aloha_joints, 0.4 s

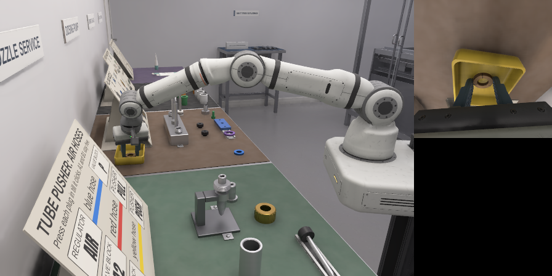R joints -5 71 43 -25 57 -106, 850 -13 20, 22 -33 -92, 84 54 0, 37. Torso joints 539. Base. Camera 425 1010 508, 13 -92 -37, -99 -14 0
[-0.083, 1.240, 0.747, -0.429, 0.996, -1.849, 0.33, 0.539, 0.000, 0.000, 0.000]

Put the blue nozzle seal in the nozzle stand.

[-0.084, 1.235, 0.750, -0.429, 0.999, -1.849, 0.49, 0.539, 0.000, 0.000, 0.000]
